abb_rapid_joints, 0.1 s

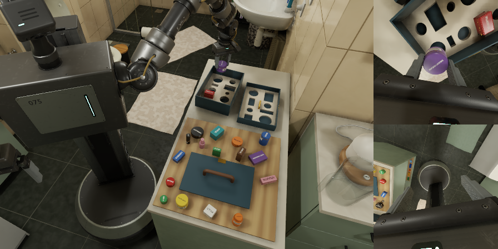R joints 131 19 -85 121 -84 43 -164, 371 -109 331, 0 0 -100, 0 -100 0, 110. L joints 32 140 -133 97 -1 34 -117, -195 690 124, 0 0 -100, 9 -100 0, 51. Torso joints 644. Camera 741 224 868, -62 18 -77, 28 96 0
T_ROB_R: MoveAbsJ [131.3,19.4,-85.3,120.9,-83.7,42.7,-164.4], vmax, fine, tool0;
T_ROB_R: g_MoveTo 110.0;
T_ROB_L: MoveAbsJ [31.8,140.0,-133.2,96.7,-0.7,34.1,-116.8], vmax, fine, tool0;
T_ROB_L: g_MoveTo 50.5;
Set_torso [643.7];

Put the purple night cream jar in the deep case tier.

T_ROB_R: MoveAbsJ [131.3,19.4,-85.3,120.9,-83.7,42.7,-164.3], vmax, fine, tool0;
T_ROB_L: MoveAbsJ [33.4,139.2,-134.6,96.9,-0.7,32.4,-117.3], vmax, fine, tool0;
T_ROB_L: g_MoveTo 40.8;
